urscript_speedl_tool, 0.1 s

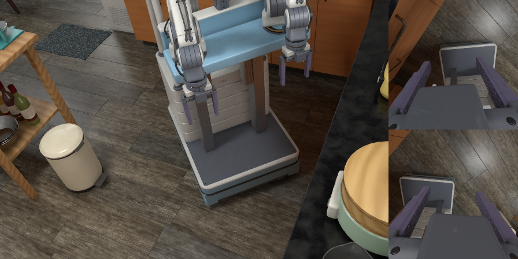R -119 913 882, 0 100 0, -95 0 -31, 80. L 201 944 1046, 0 100 0, -95 0 -31, 80. Camera 1889, -12 74 67, 99 16 0

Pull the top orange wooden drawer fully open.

speedl(in_tool([0.056, -0.070, 0.062, 0.33, 0.12, 0.26]), a=5) # right
rq_move(32) # right
speedl(in_tool([0.000, 0.000, 0.000, 0.00, 0.00, 0.00]), a=5) # left
rq_move(0) # left
